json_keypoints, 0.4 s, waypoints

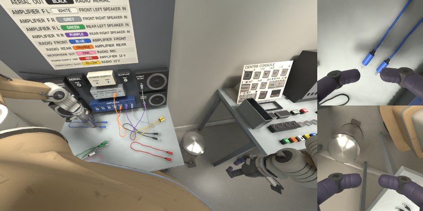R 314 -214 169, 11 18 -98, -84 54 0, 20, tips 0 -19 130, 0 18 131. L 233 576 79, 12 -9 -99, 49 87 -2, 24, tips 0 21 130, 0 -20 131. Base. Head 26 50. Camera 85 35 710, 57 28 -77, 43 -90 0
{"right": {"points": [300.6, -235.6, 286.0, 330.9, -224.3, 168.7, 297.1, -202.9, 168.9], "thumb": [0.0, -18.7, 129.6], "index": [0.0, 17.9, 130.6]}, "left": {"points": [218.6, 586.5, 197.5, 243.5, 595.2, 78.4, 222.0, 557.0, 79.2], "thumb": [0.0, 20.6, 130.1], "index": [0.0, -20.0, 130.6]}, "base": [0.0, 0.0, 0.000], "head": [0.450, 0.880]}

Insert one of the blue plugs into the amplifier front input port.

{"right": {"points": [300.6, -235.7, 286.2, 331.0, -224.5, 168.9, 296.9, -202.9, 169.1], "thumb": [0.0, -18.9, 129.7], "index": [0.0, 18.2, 130.7]}, "left": {"points": [235.5, 598.0, 158.2, 263.4, 605.5, 39.7, 238.8, 569.1, 39.8], "thumb": [0.0, 20.5, 130.1], "index": [0.0, -19.5, 130.6]}}
